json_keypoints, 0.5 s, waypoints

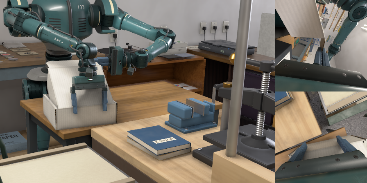R 651 -82 72, 22 0 -98, -4 -100 0, 100. L 444 4 199, -6 -100 0, 13 -1 99, 2. Base. Camera 2058 -593 561, -86 43 -27, 44 90 4
{"right": {"points": [625.0, -81.7, 189.5, 653.8, -22.5, 72.7, 648.7, -142.0, 72.1]}, "left": {"points": [451.4, 123.5, 199.4, 445.5, 3.6, 209.8, 442.7, 3.8, 188.2]}, "base": [0.0, 0.0, 0.000]}

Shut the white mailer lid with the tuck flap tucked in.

{"right": {"points": [624.9, -81.6, 189.4, 653.7, -22.4, 72.6, 648.5, -142.0, 72.0]}, "left": {"points": [450.3, 123.6, 189.2, 442.4, 3.8, 198.7, 443.7, 3.8, 178.8]}}
